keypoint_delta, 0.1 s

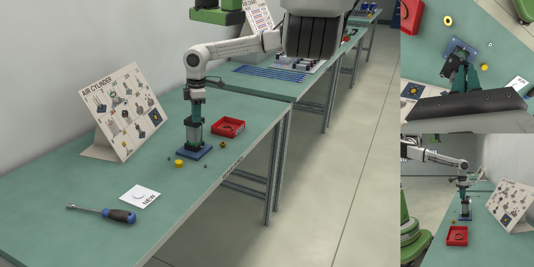R -12 526 1168, 0 100 0, 20 0 -98, 9. Base. Camera 684, 0 45 89, 100 -1 0

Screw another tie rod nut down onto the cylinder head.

R500500500499499516501499486 B500500500
